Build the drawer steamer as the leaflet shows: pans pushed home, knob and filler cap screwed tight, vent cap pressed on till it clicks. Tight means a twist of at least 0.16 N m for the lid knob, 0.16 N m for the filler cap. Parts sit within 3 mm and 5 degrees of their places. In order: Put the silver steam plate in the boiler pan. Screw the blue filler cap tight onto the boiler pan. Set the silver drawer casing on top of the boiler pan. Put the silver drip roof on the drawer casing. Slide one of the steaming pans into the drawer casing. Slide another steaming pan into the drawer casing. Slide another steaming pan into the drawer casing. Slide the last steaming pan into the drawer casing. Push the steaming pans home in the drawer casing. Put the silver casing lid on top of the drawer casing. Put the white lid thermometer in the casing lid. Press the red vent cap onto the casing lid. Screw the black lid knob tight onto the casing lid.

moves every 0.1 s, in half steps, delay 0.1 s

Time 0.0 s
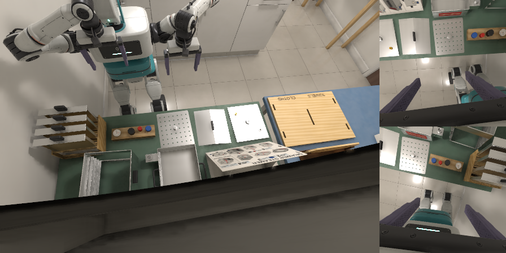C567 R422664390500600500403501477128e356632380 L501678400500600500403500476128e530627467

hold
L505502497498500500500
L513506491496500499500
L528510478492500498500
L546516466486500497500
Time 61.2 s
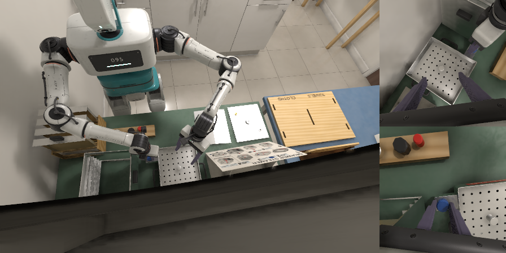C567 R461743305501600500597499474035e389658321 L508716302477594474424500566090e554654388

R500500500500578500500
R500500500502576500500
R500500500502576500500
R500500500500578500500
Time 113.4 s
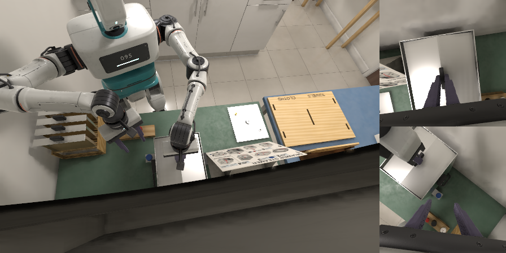C567 R456675302511599487422501438064e374611316 L502696293501600491401500484011e516640371

L500506500
L499508502
L499508502
L502508501
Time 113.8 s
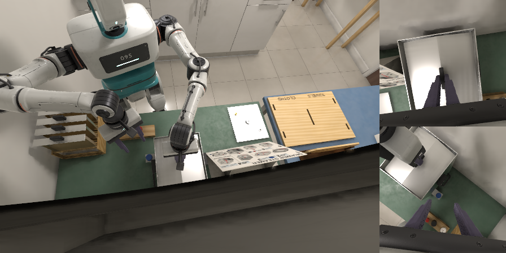C567 R456675302511599487422501438064e374611316 L502698293501600491401500484011e517641371

L503508499
L501508498
L500506500
L500506500
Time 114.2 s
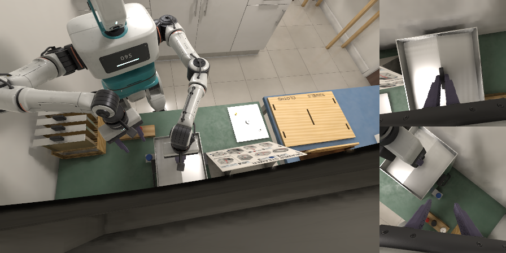C567 R456675302511599487422501438064e374611316 L502700293501600491401500484011e517642371

L500506500
L500508500
L500498500
hold
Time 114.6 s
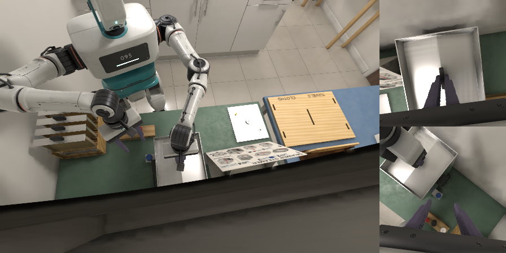C567 R456675302511599487422501438064e374611316 L502700293501600491401500484011e517642371

hold
hold
L499498502
hold
R499500502500500500503
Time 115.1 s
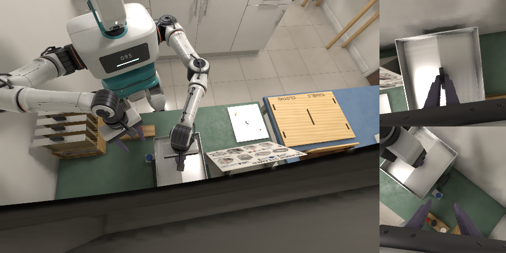C567 R456675302511599487422501438064e374611316 L502700293501600491401500484011e517642371

R500496504 L500500500
R500490512500500500495 L499502502500500500515
R501480523 L499502502500500500514
R498472536502500501485
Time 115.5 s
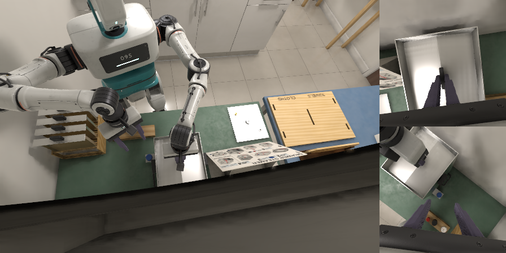C567 R456672306511599487422501438067e374610317 L502700293501600491401500484026e518643371

R497464546503500502500 L502496501
R499458556503500502477 L502490501
R501454569503502502500 L501482503
R501450576503502502492e511464526 L500476504
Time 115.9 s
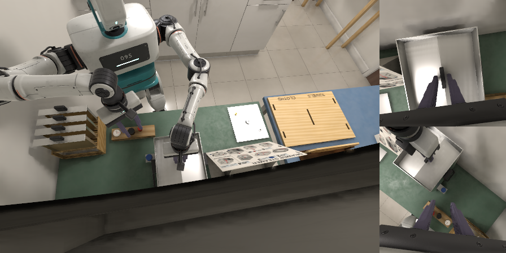C567 R456663318510599489421501438043e375605320 L502698293501600491401500484025e518642371

R501448576503500502500 L500468504
R501448576503500502492 L498462503
R502450574506500501500 L497458505500502500505
R500450573506500501492e514470533 L495458509498500499504
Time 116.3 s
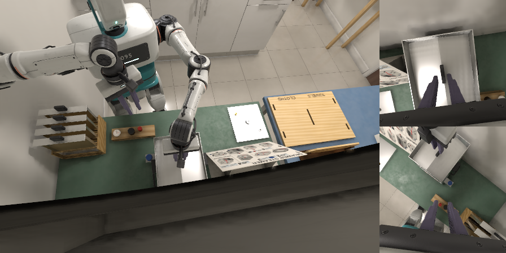C567 R457650337509599492421502439020e378598326 L502689294501600491401500485025e517638372

R500448575503500502500 L495460513496500500500
R500448575503500502493 L495462518494500499505
R501452569503500502500 L494468524494500499500
R500466546 L492476523496500500500
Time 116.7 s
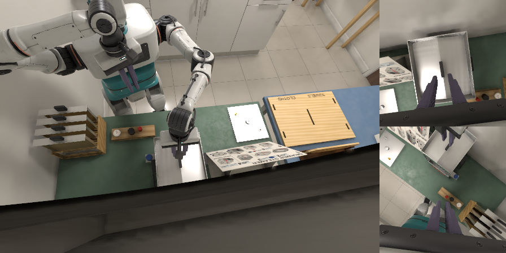C567 R457640351508600494421502439012e381591334 L500682298502599486401500485030e522634376

R499486518 L496488516497500501500
R501498503
hold
hold
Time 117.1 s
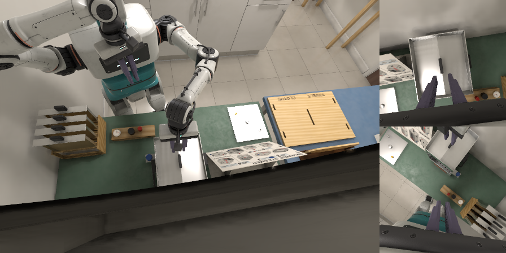C567 R457638353507600494421502439012e382590336 L500680300502599485401500485030e525634377

L500500500
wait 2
B499500498
B492500489
B480500474
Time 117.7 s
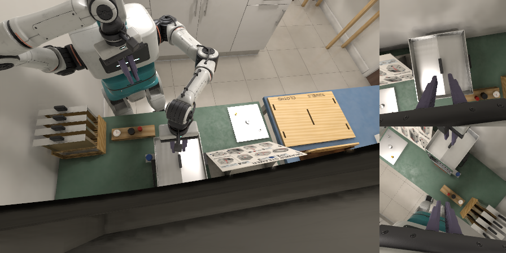C567 R456639354507600494420502440012e380590337 L498681300501599485401499486030e523634377

R494498503 L495496502 B468501457
R493498505501502498500 B458502445
R497498503 B453503438
L499500502 B454503438
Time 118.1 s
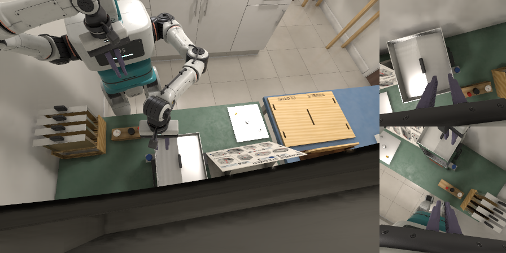C567 R439639363507600494412503452012e360590361 L474680304499599485400499500030e507634377

L500500500 B458502443
B466502454
B477501468
L505502497 B490500485
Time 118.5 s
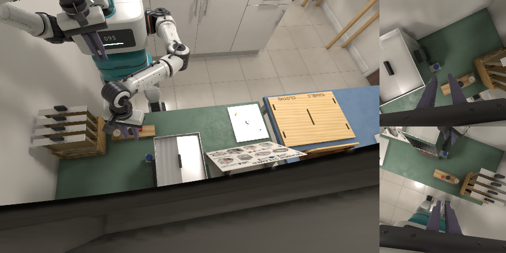C567 R421638379506600493405503467012e345590385 L445680315497599485401500517030e493634380

R505502495 L507504497
L505504497
hold
hold
